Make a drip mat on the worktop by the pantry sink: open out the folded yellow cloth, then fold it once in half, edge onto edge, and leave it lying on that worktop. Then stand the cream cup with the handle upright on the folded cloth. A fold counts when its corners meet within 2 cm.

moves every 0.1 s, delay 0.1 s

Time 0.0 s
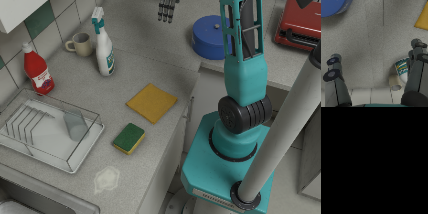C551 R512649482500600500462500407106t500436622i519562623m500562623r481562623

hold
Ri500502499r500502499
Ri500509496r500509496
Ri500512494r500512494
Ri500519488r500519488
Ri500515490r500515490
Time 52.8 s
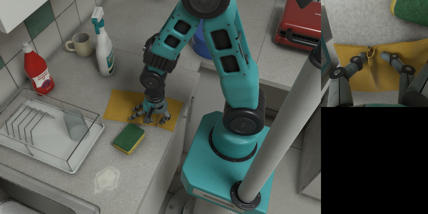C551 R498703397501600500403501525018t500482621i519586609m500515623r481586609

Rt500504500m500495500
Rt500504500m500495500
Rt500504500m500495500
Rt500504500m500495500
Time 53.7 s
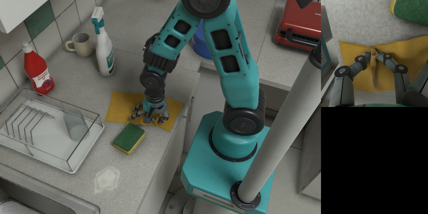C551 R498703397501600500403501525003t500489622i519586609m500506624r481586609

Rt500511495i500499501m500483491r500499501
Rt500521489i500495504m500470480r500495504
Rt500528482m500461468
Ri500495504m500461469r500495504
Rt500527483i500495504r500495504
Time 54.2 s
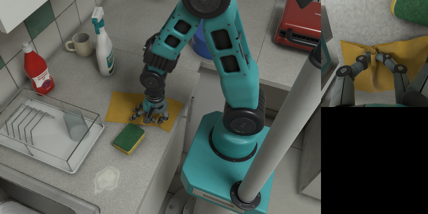C551 R498703397501600500403501525001t500490622i519582611m500505624r481582611

Ri500495504r500495504
Ri500494504r500494504
Ri500494504r500494504
Ri500494504r500494504
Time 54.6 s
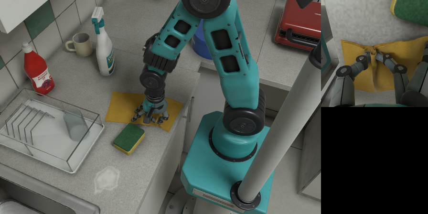C551 R498703397501600500403501525000t500490622i519577616m500505624r481577616

Ri500494503r500494503
hold
Ri500497502r500497502
Ri500496502r500496502
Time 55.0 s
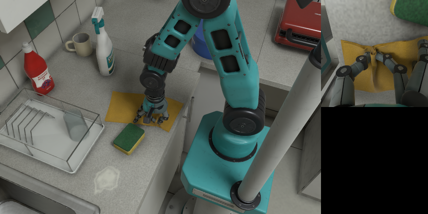C551 R498703397501600500403501525000t500490622i519569620m500505624r481569620

hold
Ri500499500r500499500
Ri500499500r500499500
Ri500499500r500499500
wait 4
R500500500
R500499500
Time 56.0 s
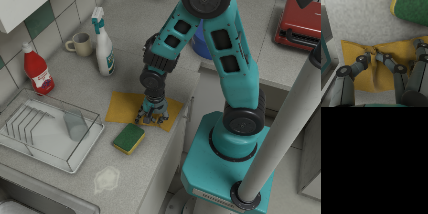C551 R498703397501600500403501525000t500490622i519565622m500505624r481565622

R500497500
R500496500
R500495500
R500496500500500501500
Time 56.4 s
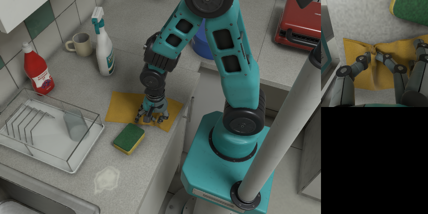C551 R498702397501600500403501525000t500490622i519565622m500505624r481565622

R500496500
hold
hold
hold
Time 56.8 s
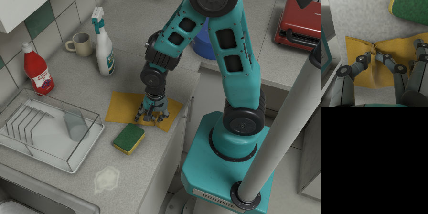C551 R498700397500600500403500525000t500490622i519565622m500505624r481565622

Rt500523486i500502499m500466475r500502499
Rt500508494i500509495m500485490r500509495
Rt500490499i500517490m500510499r500517490
R500499500t500483500m500520500
Rt500481500i500510493m500523500r500510493
Rt500488500i500507494m500515500r500507494
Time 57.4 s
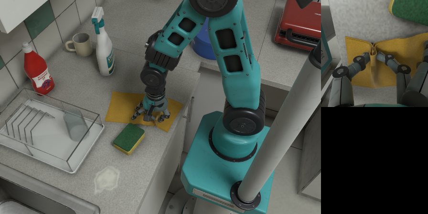C551 R498700397500600500403500525013t500484621i519579614m500512623r481579614

Rm500506500
Rt500499500m500501500
hold
hold
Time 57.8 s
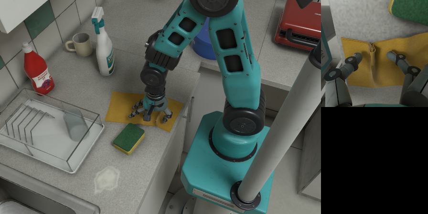C551 R498700397500600500403500525039t500473622i519586608m500526623r481586608

R500499500
R500497500
R500496500
R500495500
R500495500
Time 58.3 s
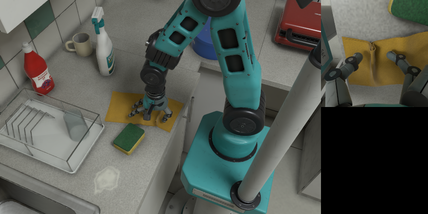C551 R498699397500600500403500525038t500473622i519586608m500526623r481586608

R500495500
R500496500
R500497500
R500498500
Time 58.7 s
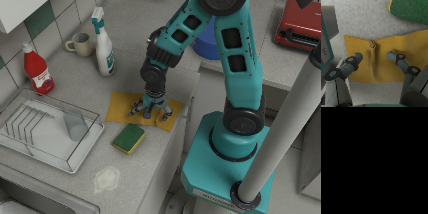C551 R498697397500600500403500525038t500473622i519586608m500526623r481586608

hold
hold
hold
R500509500t500496500m500503500
R500517500
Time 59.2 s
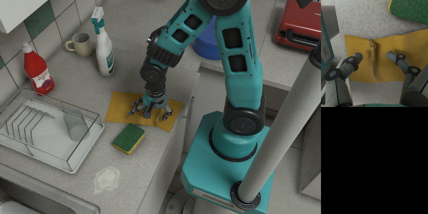C551 R498697397500600500403500525038t500473622i519586608m500526623r481586608

R500517500500500499500m500503500
R500512500
R500506500500500499500
hold
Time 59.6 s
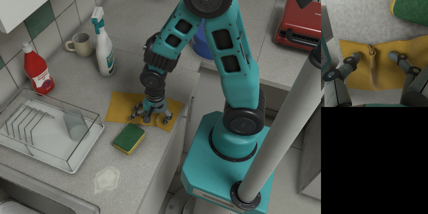C551 R498703397501600500403501525044t500470622i519586608m500529623r481586608

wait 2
Rt500496500m500504500
Rt500493500m500509500
Rt500490500m500514500
Rt500488500m500517500
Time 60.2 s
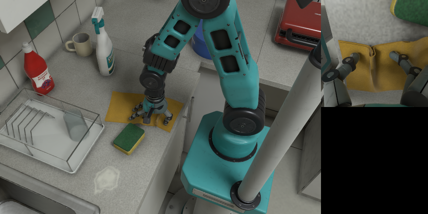C551 R498703397501600500403501525050t500467622i519586608m500532623r481586608

Rt500487500m500519499
Rt500490500m500516498
Rm500511498
Rm500499500
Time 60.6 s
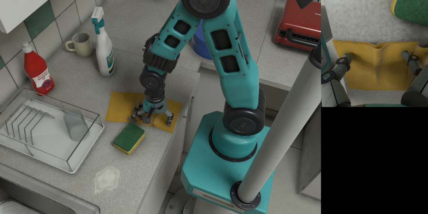C551 R498703397501600500403501525083t500454622i519586608m500552622r481586608

Rm500493501
hold
Rm500495501
hold
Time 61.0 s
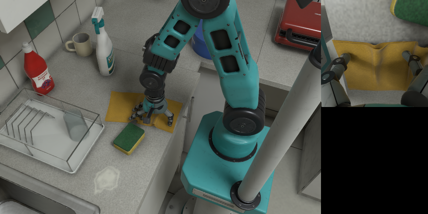C551 R498703397501600500403501525084t500452622i519586608m500550623r481586608

hold
hold
hold
Rm500499500
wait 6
Rt500496500m500503501
Rt500494500m500506501
Rm500506500
Rm500504500
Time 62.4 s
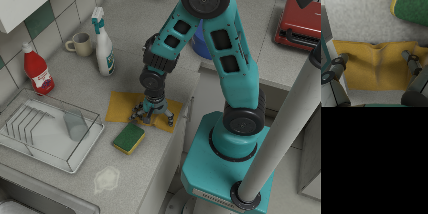C551 R498703397501600500403501525090t500447622i519586608m500552624r481586608

Rm500503500
hold
hold
Rm500499499
hold
Rm500499499
Rm500499500
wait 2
R499487500500500501500
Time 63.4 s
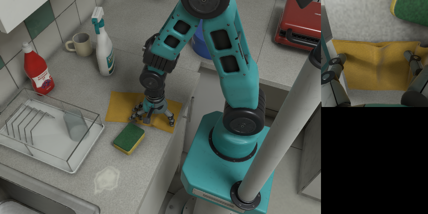C551 R498703397501600500403501525094t500445622i519586608m500554623r481586608

R497476501
R487479505500499501500
R474488510500498501500
R469495512500497500500
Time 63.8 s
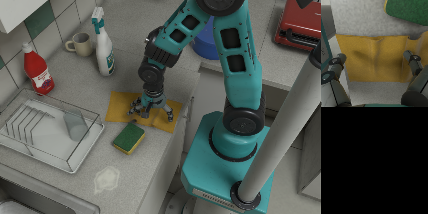C551 R496696398500600500403500524094t500445622i519586608m500554623r481586608

R468498512500496500500
R472499510500497500500
R477499508500498500500
R487500505
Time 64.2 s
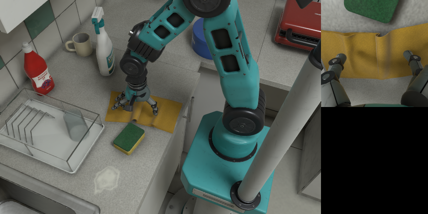C551 R483695403500600500402500519094t500445622i519586608m500554623r481586608

hold
R499500500
hold
R500500500
hold
R500500499500499500500t500502500m500498500
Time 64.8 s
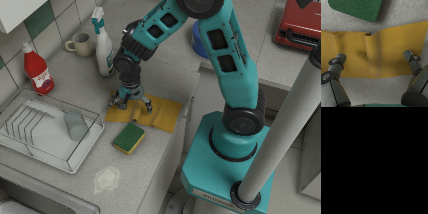C551 R479695404500600500402500519094t500445622i519586608m500554623r481586608

R500502495t500505500m500494500
R500505491500499500500t500508500m500491500
R500508489500499500500t500510500m500489500
R499510489500499500500t500509500m500489500
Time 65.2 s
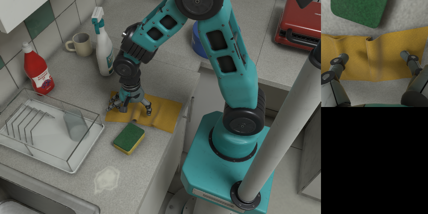C551 R479696402500600500401500517082t500450622i519586608m500547623r481586608

R499513493t500507500m500489500
R500515498t500506500m500494500
R500513500t500506500m500495500
R500509500t500507500m500495500
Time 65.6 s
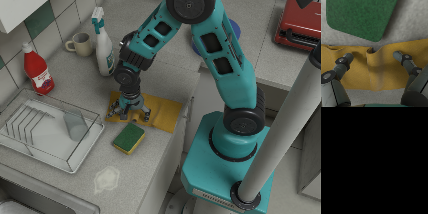C551 R479702399500600500401500517063t500458622i519586608m500536623r481586608

R500504500t500508500
Rt500503500i500500501m500489499r500500501
R500501500t500514498i500498502m500474494r500498502
Rt500524494i500495504m500462485r500495504
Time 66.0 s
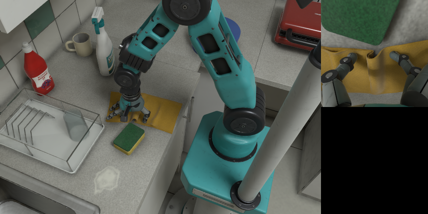C551 R479703399500600500401500517049t500464622i519586608m500528622r481586608

Rt500523494i500495504m500470488r500495504
Rt500514497i500495504m500488498r500495504
Rt500506500i500495503m500501505r500495503
R499500501500501500500t500496502i500499501m500512508r500499501
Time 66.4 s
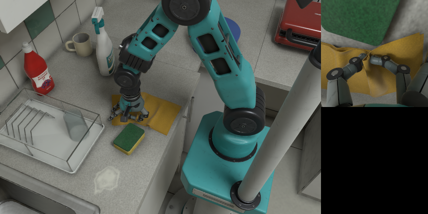C551 R479703399500600500401500517002t500482619i519581613m500499614r481581613

R498500502500503500500t500481504i500504497m500531509r500504497
R496500503500504500500t500471503m500542506
R496500503500504500500t500472501i500506496m500536502r500506496
R496501503500503500500t500476499m500527499
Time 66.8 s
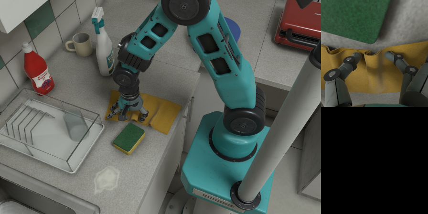C551 R478703400500600500402500521049t500466623i519583611m500530624r481583611

R496502504500503500500t500482497m500519497
R495501504500504500500t500494499m500513498
R495500504500504500500t500501500m500508498
R495500505500504500500t500504501m500501500
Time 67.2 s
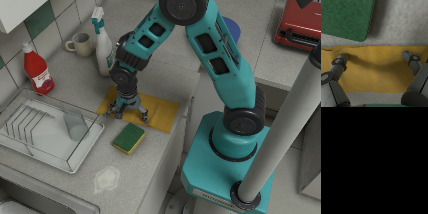C551 R476703402500600500403500526090t500448621i519586609m500553622r481586609

R495500505500503500500m500494501
R495501504500502500500t500506500m500491502
R497501503t500510500i500497503m500485502r500497503
R498501502t500515500i500495504m500478501r500495504
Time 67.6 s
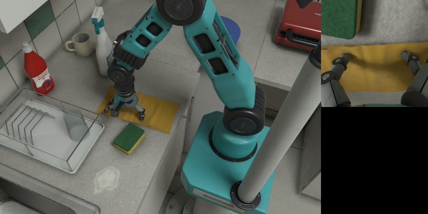C551 R474703403500600499405500530080t500453622i519586609m500548623r481586609

Rt500515500i500495504m500477500r500495504
R500502501t500510500i500495504m500486500r500495504
Rt500507499i500495504m500494499r500495504
Rt500506499i500494504r500494504
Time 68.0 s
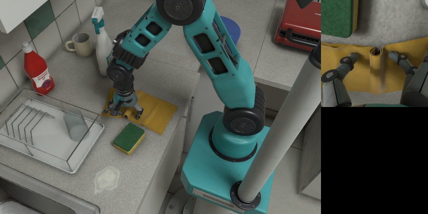C551 R473703404499600500405499530048t500466622i519580613m500529623r481580613

Ri500494504m500501500r500494504
Rt500506500i500498502m500498500r500498502
Ri500499500m500499500r500499500
Ri500500499r500500499
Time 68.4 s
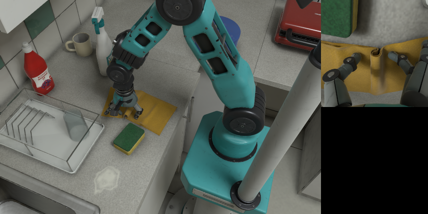C551 R473703404499600500405500530042t500471621i519575617m500528622r481575617

R500501500501501499500t500495501i500503498m500505501r500503498
R498501501501503499500t500482502i500509494m500517502r500509494
R498501502500503500500t500474501i500511492m500524501r500511492
R498501503500503500500t500476499m500524500
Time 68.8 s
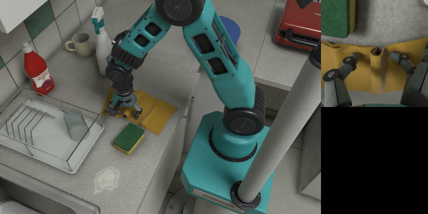C551 R473703404500600500405500532056t500464623i519580613m500535624r481580613

R498502503500503499500t500479497m500520498
R498502502500504499500t500484496m500513497
R498501502500504500500t500489496m500509498
R498500502500503500500t500499500m500504499
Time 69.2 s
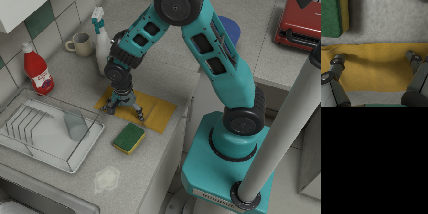C551 R472704405500600500407500537102t500441621i519586609m500558622r481586609

R498500502500503500500t500504501m500498500
R497500502500503500500m500494501
R497500503500503500500t500507502m500493503
R498500503500503500500t500510502i500498501m500488504r500498501
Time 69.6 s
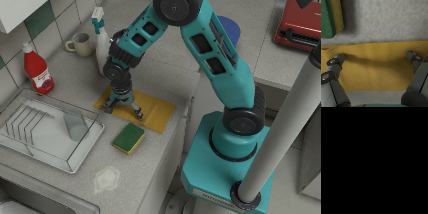C551 R471703406500600500409500541098t500444621i519586609m500557622r481586609

R498500502500503500500t500513502i500495504m500483503r500495504
R498501502500503500500t500513502i500495504m500480503r500495504
R499502502500504499500t500510501i500495504r500495504
R499502502500503499500t500506500i500495504m500490501r500495504
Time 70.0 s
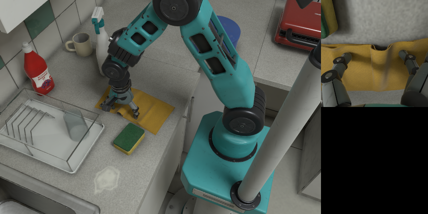C551 R470703408499600501411499545075t500455623i519581612m500545625r481581612

R500503501500502499500t500501499i500494504m500497499r500494504
Rt500499499i500494504m500501499r500494504
Rt500499499i500495503m500502499r500495503
Rt500501499m500501499
